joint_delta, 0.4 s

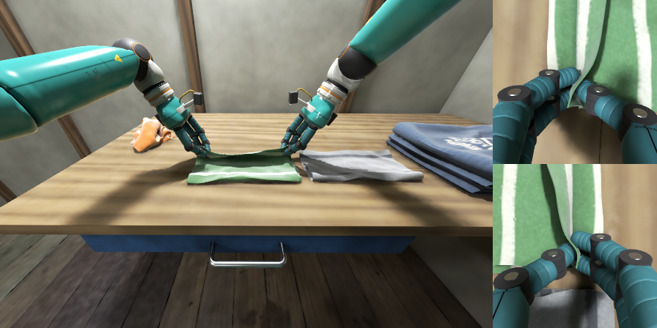R joints 106 29 -148 54 15 46 165, 601 -116 861, 6 46 -89, 100 0 7, 0, tips 0 -6 146, 12 5 148, -12 3 147. L joints 60 21 -16 54 -123 90 -162, 600 120 858, 6 -45 -89, -100 -1 -6, 0, tips 0 8 147, 12 -4 148, -12 -4 148. Torso joints 487. Base. Head 0 32. Camera 198 0 1065, 85 0 -53, 0 -100 0

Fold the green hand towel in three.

R445460499351477609549500t500515493i500486493m500489495 L567486492360508492449501t500484493i500513494m500513493 B500500500
